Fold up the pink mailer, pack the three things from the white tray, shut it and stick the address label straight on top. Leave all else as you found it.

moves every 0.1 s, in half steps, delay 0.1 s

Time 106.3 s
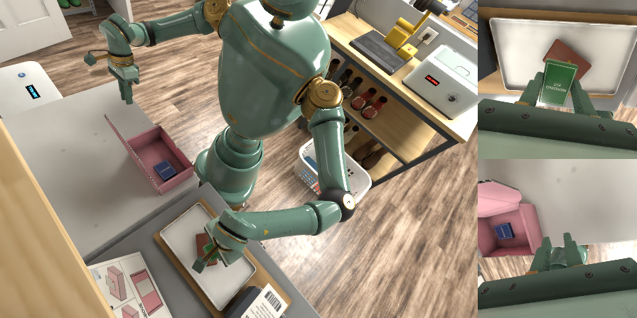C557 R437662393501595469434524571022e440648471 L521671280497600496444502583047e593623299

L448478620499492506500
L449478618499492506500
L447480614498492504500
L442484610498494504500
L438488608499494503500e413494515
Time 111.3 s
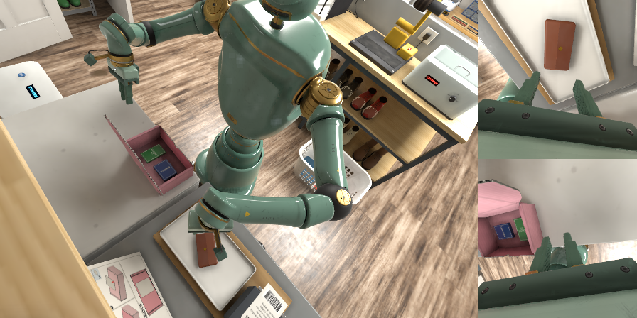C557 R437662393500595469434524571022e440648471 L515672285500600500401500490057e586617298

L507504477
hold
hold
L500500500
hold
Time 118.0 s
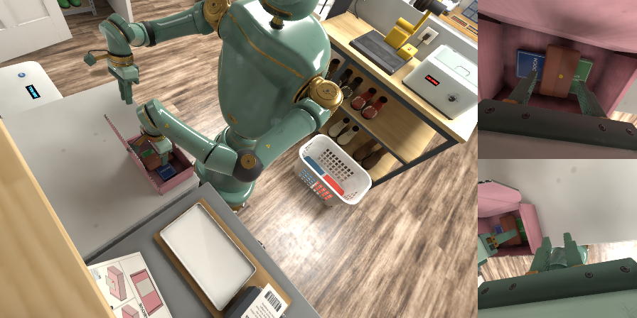C557 R437662393501595469434524571022e440648471 L467680354496600497434500575067e535627323

R527510476498502515500 L533438455501500513500
R552520451497504528500e512526452 L549466428508500516500e586510434
R561522435496506535500e519530433 L563484408511500517500
R555522434496506535500e522528427 L566492399512500519500
R541532438496506535500e533534429 L566492399512502519500
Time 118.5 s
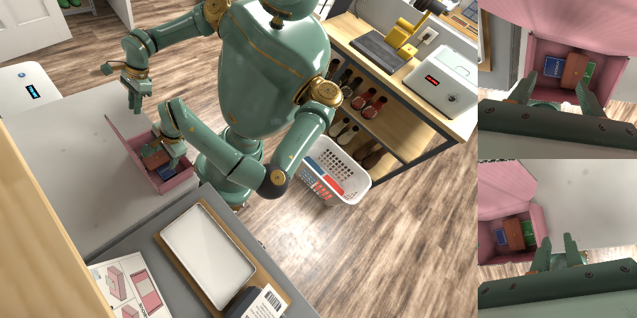C557 R446665384483593467432513572022e443652463 L478666340482598498435489575067e552623309

R525544442497506533500 L565492400511502517500
R503556456491504527500 L565492400511500517500
R487562473488502522500 L562494407510500515500
R481562481486500519500 L540494444505500511500
R478560481487498513500
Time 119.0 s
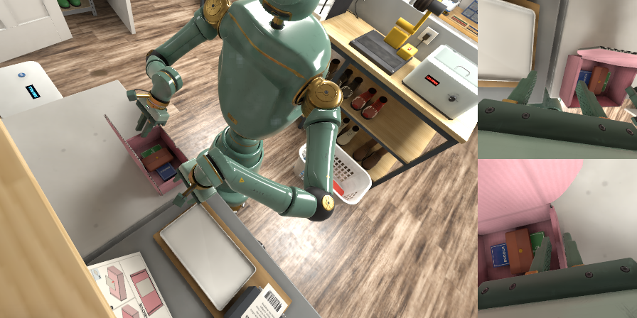C557 R450678371458583463434500575022e453664453 L495664313466594509439471574067e584628300

R478554483493498507500 L498500501
R481548488
R490534495
R497522502
R498514504
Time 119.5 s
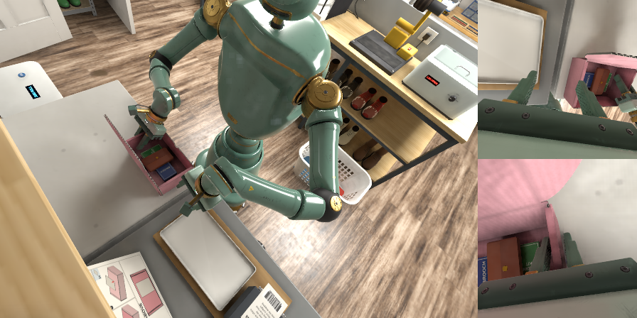C557 R446690366453578459434500575022e455666457 L497664311464593509439469573067e587628300

hold
hold
hold
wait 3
L497498499
hold
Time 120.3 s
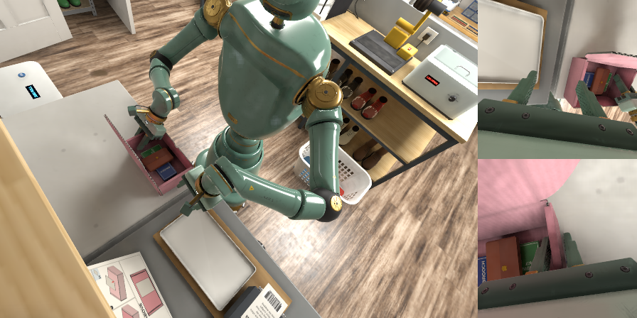C557 R446691367454579459434500575022e455666457 L497664311464593509439469573067e587628300

hold
hold
R497510502498500504478 L466502479515504493460
L432504456528506485460
R497512502498500501500 L420506451531506482460
L425506460529506486500
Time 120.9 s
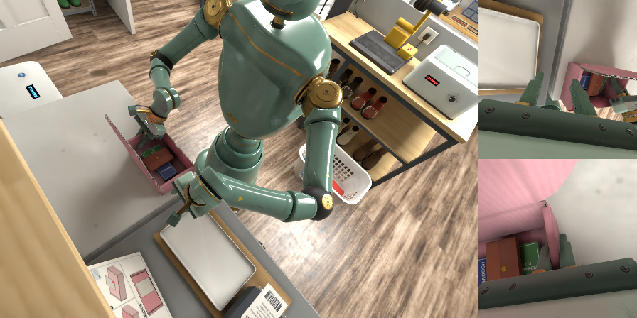C557 R446691367453578459434500575009e455666457 L490664306469593519439465571031e577628301

L437508495518504491500
L452508533
L491500546495498503500
L534494542485496507500
L546492547476494511500
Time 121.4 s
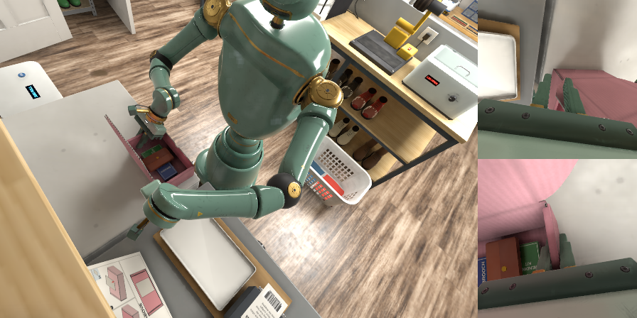C557 R446691367454578459434500575009e455666457 L477665308476592532439460568022e560626306

L535492559467494511500
L509490567462494507500e514500496
R497512502 L487490570462496503500
L463492561464496495500
L448496549465494489500
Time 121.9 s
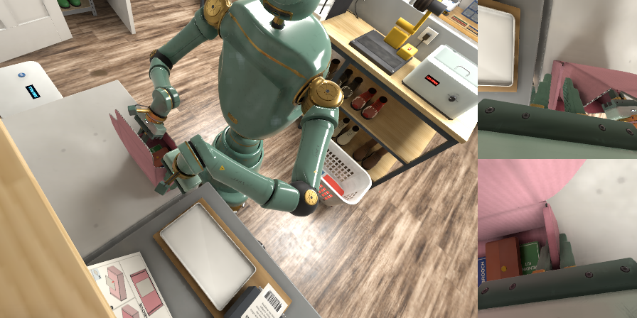C557 R446691367454578458433501574009e454666458 L482663322468595502437477575022e568626303

L434500530471496488500
L424504508481498488500
L445504495491500494500
L479500497
L524494501498500504500
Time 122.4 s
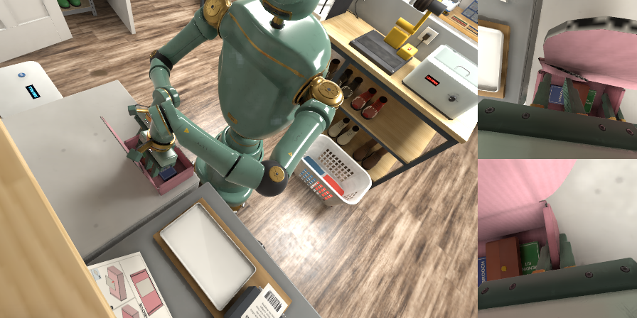C557 R446691367453578459434500575009e455666457 L467663328478595480434500575022e546620312

L564490507494500506500
L582496510493500507500
L580508514491500508500
L558538517487500513500
L536566520482498521500e533558496
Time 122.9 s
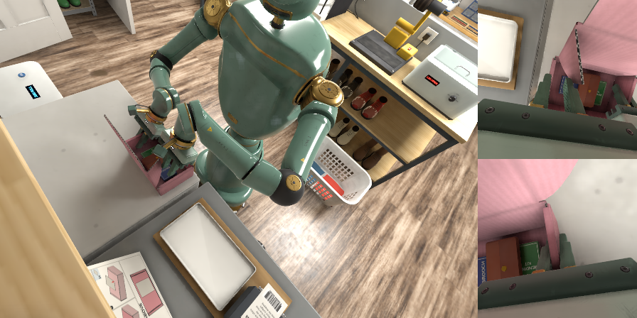C557 R446691367453578459434500575009e455666457 L482662331472593475434500575022e558619305

Re495498508 L517554515486498516500e518552503
L505522508494500506500
hold
hold
hold
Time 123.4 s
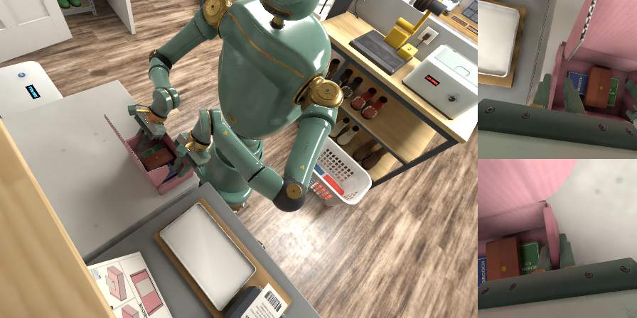C557 R446691367453578459434500575009e454665457 L487672334463587466434500575022e562628305

hold
R500500500500500500500
hold
hold
hold
hold
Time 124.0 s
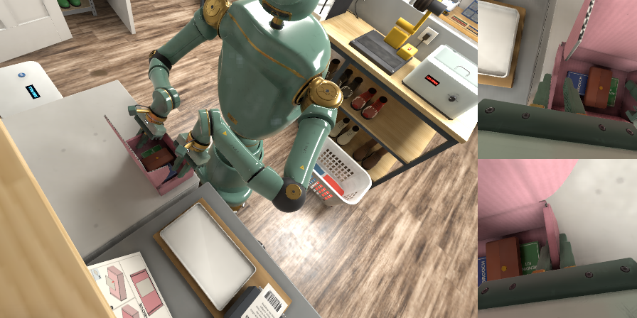C557 R446691367454578459434500575009e454666457 L487672334463587467434500575022e562628305

R498500501500500500514 L491528486494500509500
R498500501500500500513 L482556476486500516500
L480566475486502516500
L480562480487502513500
L483556485
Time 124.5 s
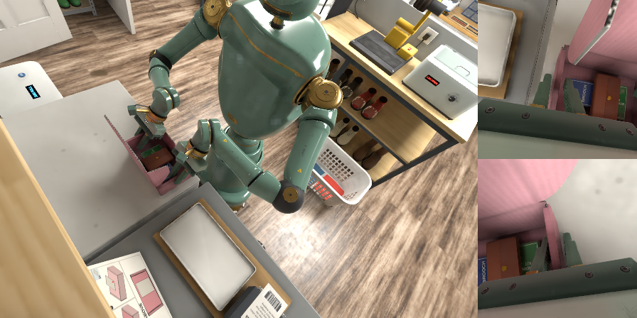C557 R446690367454579459434500575022e454665457 L484681330456581461434500575022e565636307

L485546488498500504500
R500502500498500501500 L490532492
L499520498
R501498502499500503500 L502516499
R504488502501500502500
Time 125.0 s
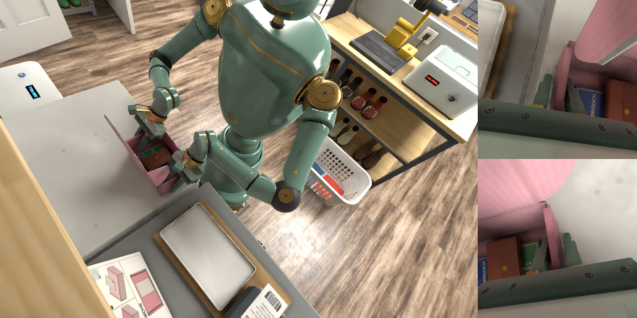C557 R446690367453578459434500575022e454665457 L481690327453578459434500575022e566641309

R516456514504500495500
R523426526507500489500
R516418533510498482500e484480482
R496424535510496475500 L499512498
R463442542507494462500
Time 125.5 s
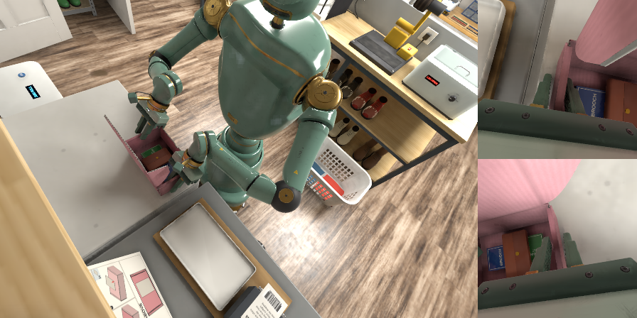C557 R450678372459583462434502575022e453664455 L481691328454579460434500575022e566641309

R434456549504492450500
R422460552504490446500e460452553
R426458547501490450500e466454540
R454472529499494468500e479470523
Re493488507
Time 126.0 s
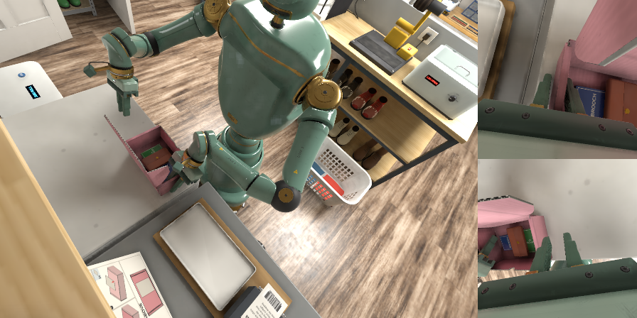C557 R435665384500593464434527570022e443652464 L481691328454579460434500575022e566641309

R497498499502500499500
hold
hold
R500502500
hold
R484502482502500492500 L501512497495500503478
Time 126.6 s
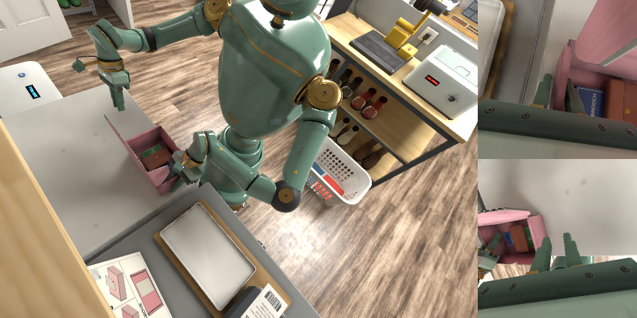C557 R432663386505593464434530569022e441650465 L481691328454579460434500575022e566641309

R453506452508496479500
R438512432511494469500e491464399
R442510430512494466500e498456388
R469508437509496473500
R509506443
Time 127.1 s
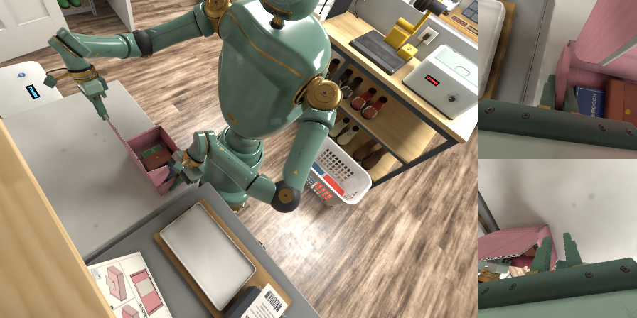C557 R422665374526592471439538569022e440643447 L481690328454579459434500575009e566641309

R535502466499500503500
R544494510496502512500
R550488537492504521500
R557488535491506531500e503538564
R566490510495506536500e509528532
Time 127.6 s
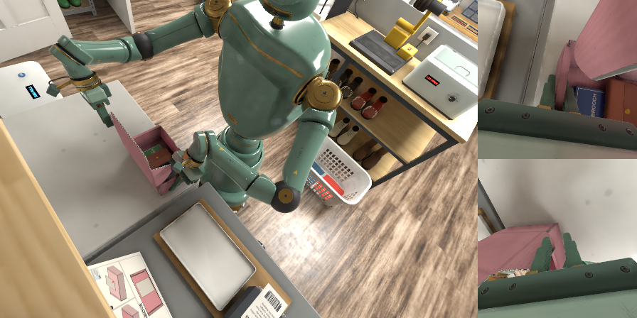C557 R429665370523593470438537569022e441645447 L481690328454579460434500576009e566641309

R570492484500506538500e506508494
R564494462507506538500e504488457
R546494445514506536500e506472427
R525496435515504531500
R503500427515502519500
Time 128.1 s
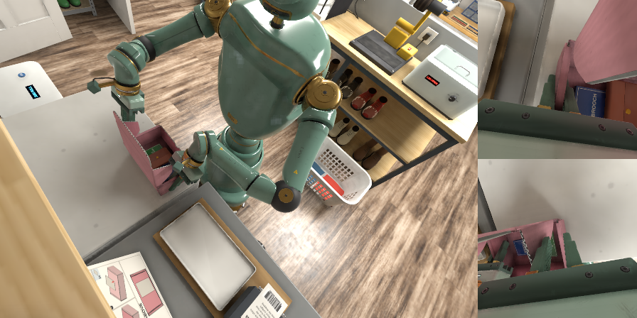C557 R444662366487595472433512574021e443645443 L481690328454579459434500575009e566641309

R492500439509502511500
R493500467
R503498505500496504500
R513492544500486507500
R522488572499480510500e463486568
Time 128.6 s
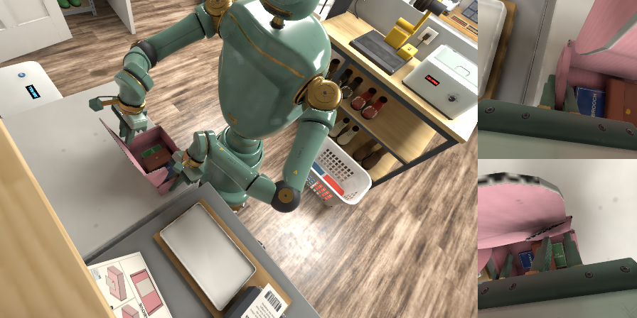C557 R445662355476595480433499574022e446640431 L481690327454579459433500575009e565641309

R525488581500478512500
R521490567501482509500
R511496536
hold
hold
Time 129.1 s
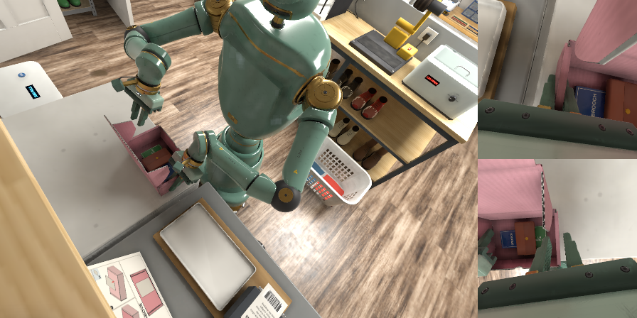C557 R450660371472593475423494563022e438638445 L481690327454579459434501575009e565641309

hold
hold
hold
R499500498
hold
R499500498
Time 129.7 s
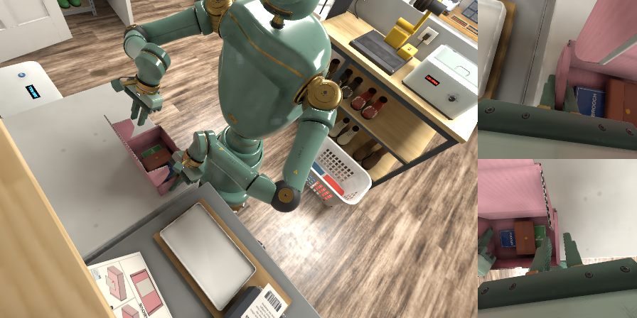C557 R450660371472593476423493563022e438637445 L481690327454579459434500575009e565641309

hold
hold
L500500500500500500500
hold
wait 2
L501498502
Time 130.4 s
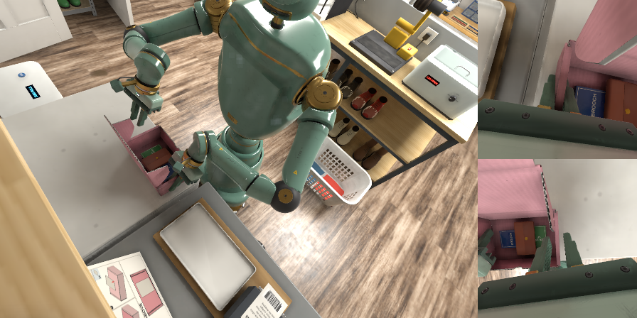C557 R450660371472593476423493563022e438637445 L481690327454579459434500575009e566641309

hold
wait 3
R499472491507476507528e492472491 L500500500500500500531
R498444482514452515500e488444477
R497428481516442518500e488432477
R497428483516442518500e490434480
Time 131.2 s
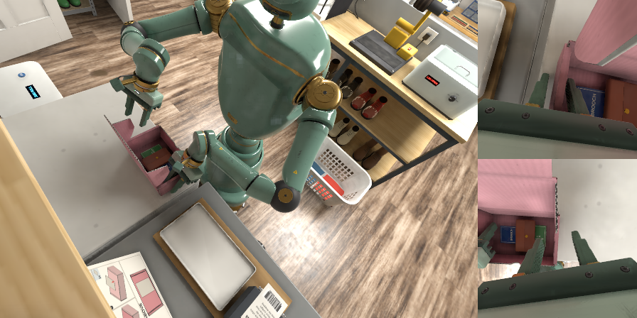C557 R450654369471593475414486549050e437631443 L481690328454579459434500575040e565641309

R498428485516442518500e493434481 L499502498498500501500
R497430481516442518500e499440479 L499502498498500504500
R499432472516442518500e505442473 L499496498
R498438463518442517500e511450465 L503488501
R500444448519442514500e519456452 L515458512504500495500
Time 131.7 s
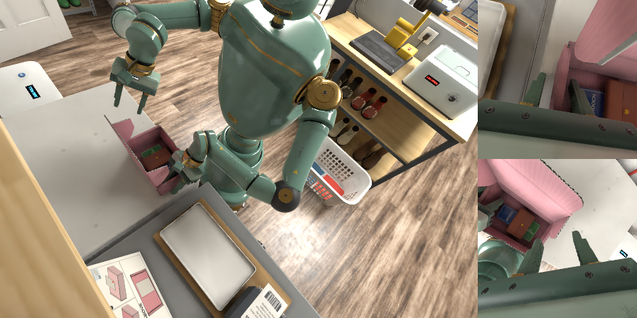C557 R449635364470591473406467495050e436614437 L480690327454578459434500575040e566641309

R500450433520444513500e529460441 L527430523508502490500
R503464430520444513500e534468438 L532426525509508487500
R499480432517446513500e537488439 L532436517510516486500
R497510450511466507500 L527456509508536483500
R497540469506488501500 L521476503505554482500
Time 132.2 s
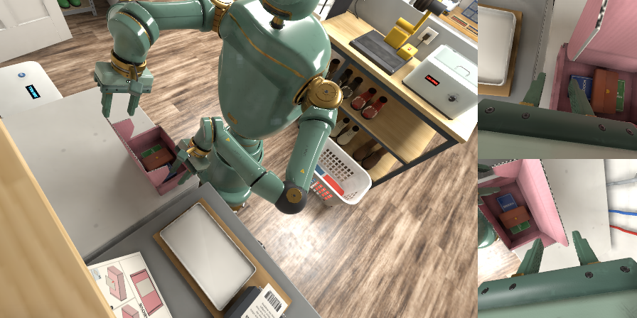C557 R448624347472593475427463443050e444605422 L487675332458584466438501579040e567632305

R496560479502498499500 L519486500506564484500
R499564484501500497500 L519490497506564484500
R501544490 L518492498506564484500
L512496500505564485500
L506498501503566493500
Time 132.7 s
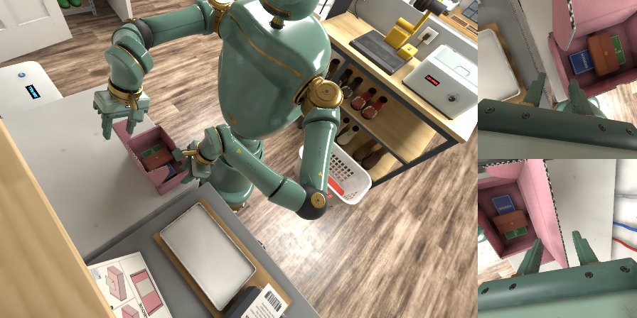C557 R448637341475594477430466437050e447615418 L492671332460592494489501599040e578628301

L498502501504566502500
L494506502504566507500
L490510504504566510500
L490512506504566510500
L489514505503562508500
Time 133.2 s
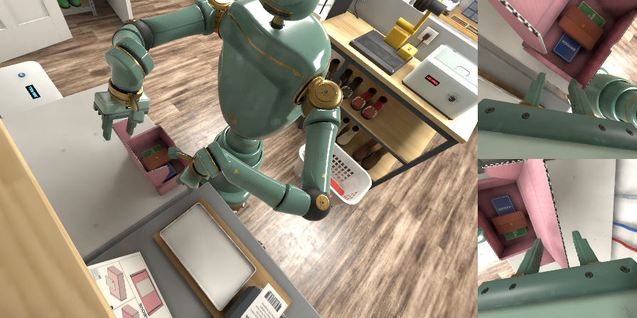C557 R448637341475594477430466437050e447615418 L491672332464591521548499588040e580631301

L492520503502544506500
L497526502500524504500
L500522500
L501516502
L500514500
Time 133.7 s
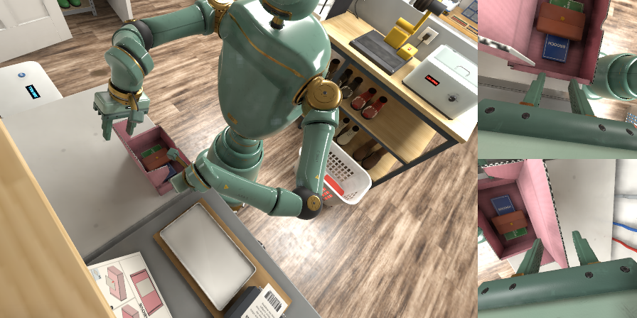C557 R448637341475594477430466437050e447615418 L490678333469589534575500566040e578635303

L501516502499500498500
hold
hold
R500500500500500500460
R500500500500500500460 L500516500
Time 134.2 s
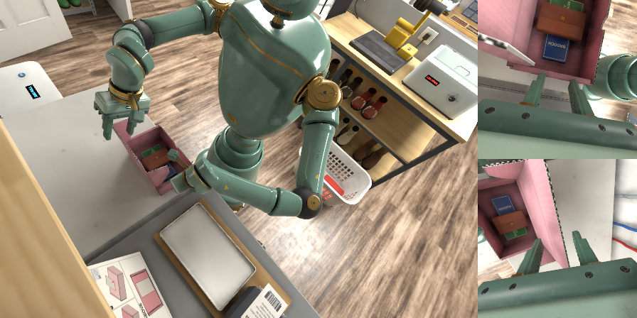C557 R448637341474594477430466437050e447615418 L489678333469589534575500566040e578636303

R498500501500500500460
R497500499500500500486
L502516499
hold
hold
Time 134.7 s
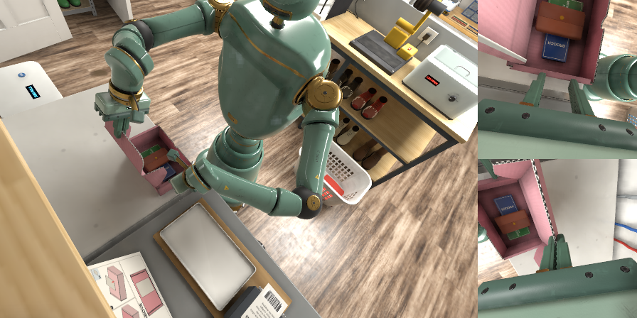C557 R448637341476594478430467437002e447615418 L489678333468588534575501566040e578636303

hold
R494496499496502505500
R493502497491502513500
R491510496482502521500e494538513
R488518496470502535500e492560524
R488522496462504545500e493572533
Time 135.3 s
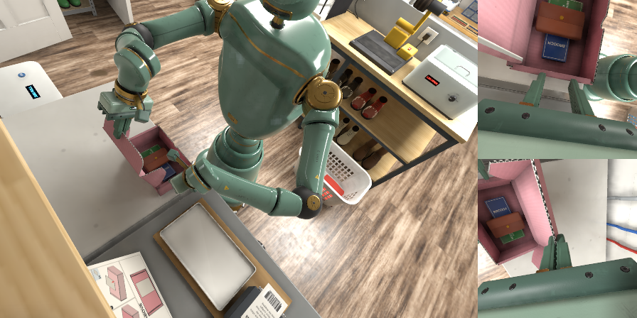C557 R448638341467589469434455440002e446619419 L489678333468588534575501566040e578636303

R489524498458504550500
R488526496458504550500
R486530497460504549500
R486530497462504545500
R490522499478504528500
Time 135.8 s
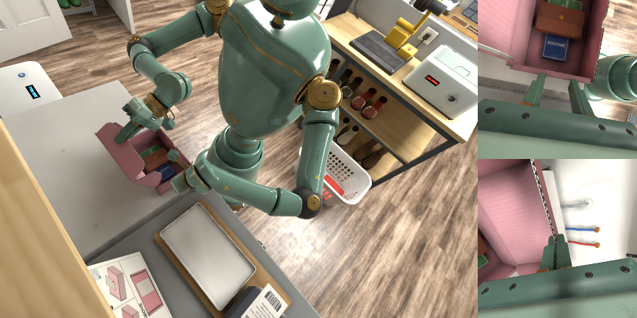C557 R446644339435546440465411469002e444637430 L489678333468588534575501566040e578636303

R494510502
R494506502502504499500
hold
hold
R498504504502504499540
R500502507502504499540
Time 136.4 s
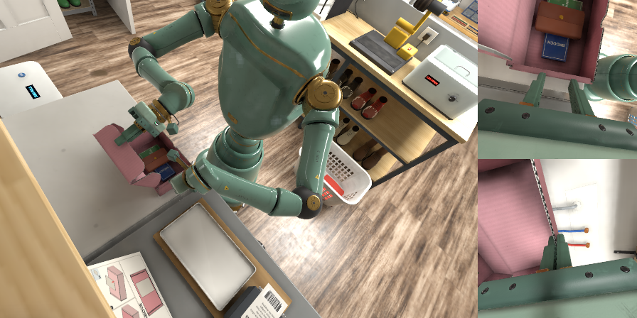C557 R446646339431537437473407476002e444640433 L489678333468588534575501566040e578636304

R503500508502504499540
R505498511502504499540
R517486523504504495540e504504495
R528472532511504491540
R536460531515502486540
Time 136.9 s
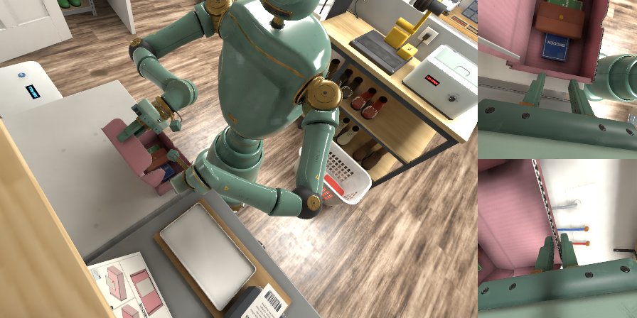C557 R448644342431538438471408475029e445641433 L489678333468588534575501566040e578636303

R531456523518502479533
R513446509527502468500e529486444
R496438493536500460500e509430440
R489432486540500455500e480362458
R488430489539500454500e471328480
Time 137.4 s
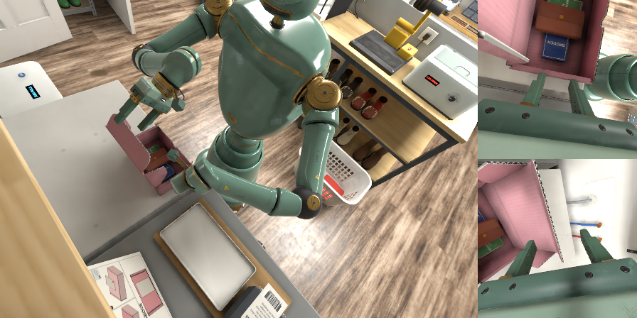C557 R453631347443565450451424456075e449636422 L489678333468588534575501566040e578636303

R493448497526502467500
hold
hold
hold
R475522476511498488500e510500486
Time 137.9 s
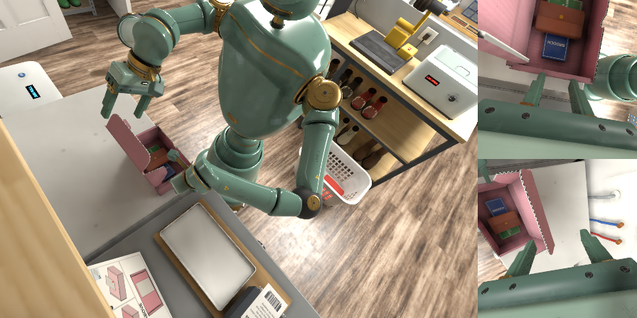C557 R452621345460585465436447444075e446612419 L489678333468588534575501566040e578636303

R452542454521496477500e521496473
R461552461522496474500e520498476
R486548485518498479500
R514540515514500484500
R533534534511500488500
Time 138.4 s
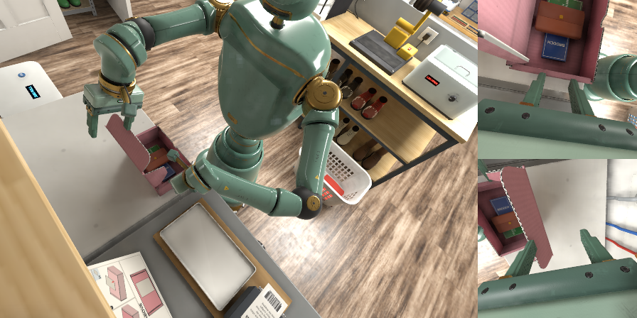C557 R445631339476594478430467436075e450611414 L489678333468588534575501566040e578636303

R539538539510500489500
R538544538511500488500
R536550534511500488500
R533552534511500488500
R532556532510500489500
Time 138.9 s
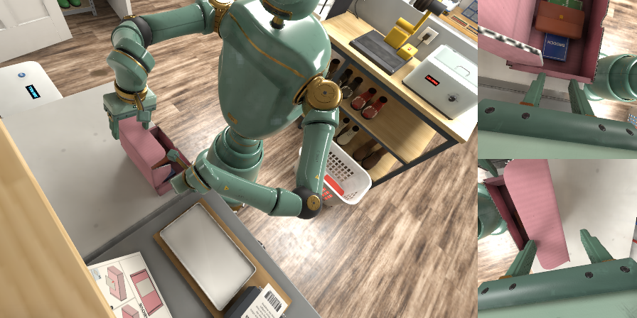C557 R455641348486598487427481434075e446614419 L489678333468588534575501566040e578636303

R531558530508500490500e495538515
R529560527507498493500e499544513
R525558524507498496500e499542513
R518558517505500497500
R510554508
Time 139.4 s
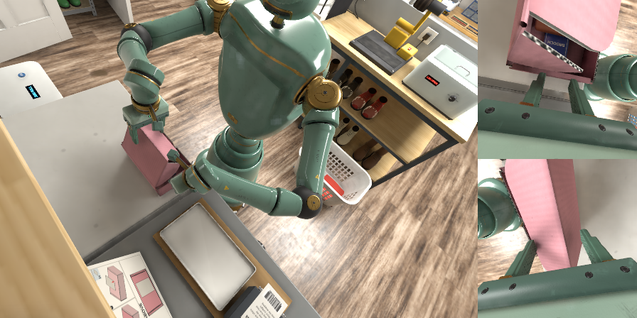C557 R463656356494600494427492432075e444623423 L489678333468588534575501566040e578636304

R506552506
R506552506
R509558511502500496500
R514562515510500489500e511544507
R517552515521500477500e514526496
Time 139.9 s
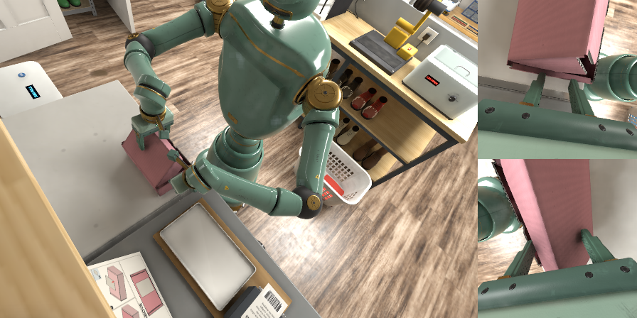C557 R465668358493600494427491433076e445633426 L489678333468588534575501567040e578636304

R517536515528500470500e512506485
R511530510523500476500
R506536506
R505536504
hold
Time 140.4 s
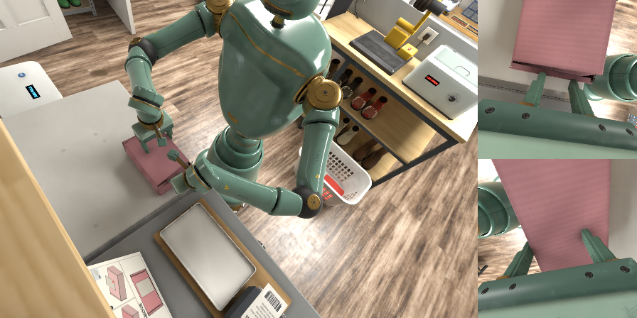C557 R468673360505600504426506432080e447635425 L489678333468589534575501567040e578636304

R505530504513500487505
hold
hold
hold
R504528502
hold
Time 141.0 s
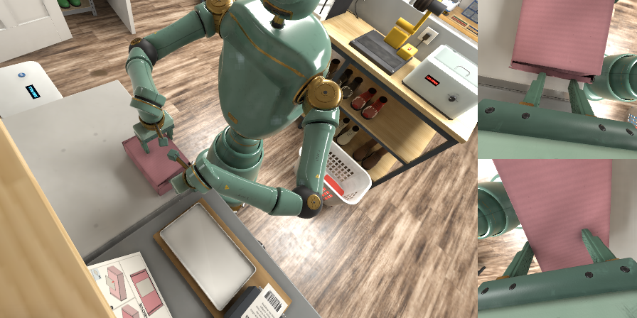C557 R468674360503600504426505432080e447636425 L489678333468589534575501567040e578636304

hold
R503516501507500493500
R499506498502500499500
R498504497502500499500
hold
hold
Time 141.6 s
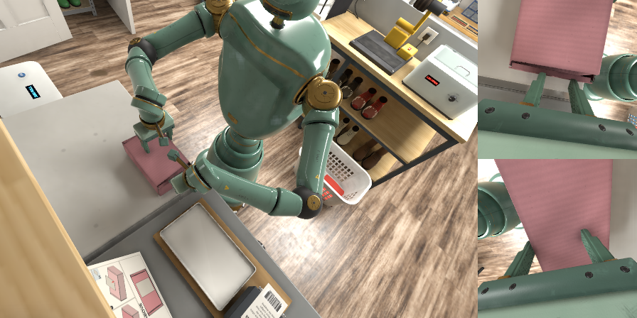C557 R468674360502600503427504432077e446635426 L489678333468589534575501566040e578636303

hold
R504504502501500497523
R507504507
R508504509503502498500
R511502510505502497500
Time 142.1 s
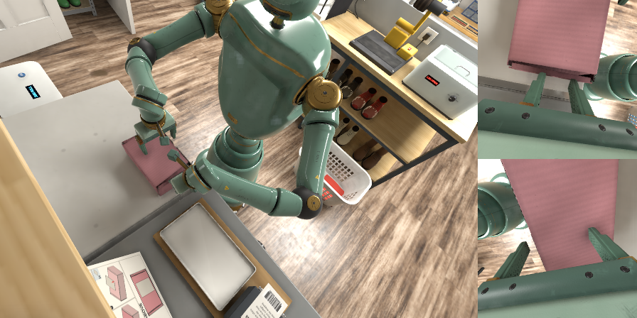C557 R468674361503600503426504432100e446636426 L489678333468589534575501566040e578636303

R511506510508500490500
R508512509510500486500
R506518506510500489500
R502516503
R501512502
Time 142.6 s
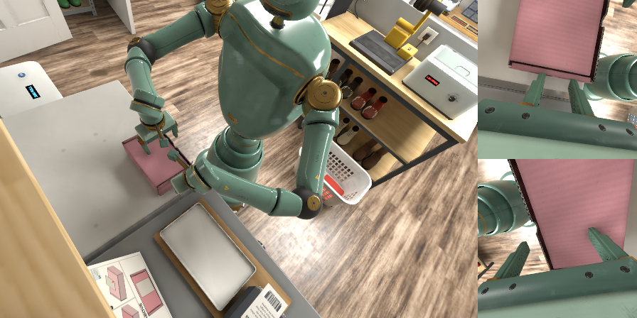C557 R470676363509599508427512433100e446635426 L489678333469589534575501566040e578636303

R501508502
hold
hold
R501478502503500498475 L514478481483494499478
R498452501 L528442461466488503500
R486438500500500500500 L540420444458486505500
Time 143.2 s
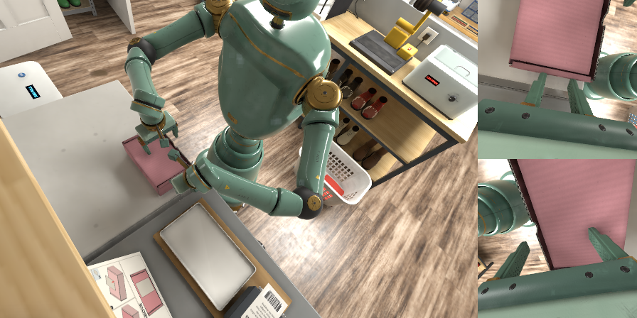C557 R470675363509599509427512433098e446634426 L491677331468590530574504567022e579635303

R471446502497502502500e487466506 L552430429458488501500
R447456503494500506500e486480516 L564450407457492496500
R429466504492500510500 L576466388456496495500
R422468504490500511500 L588474381456498495500
R425468505490500511500 L596478382459498495500
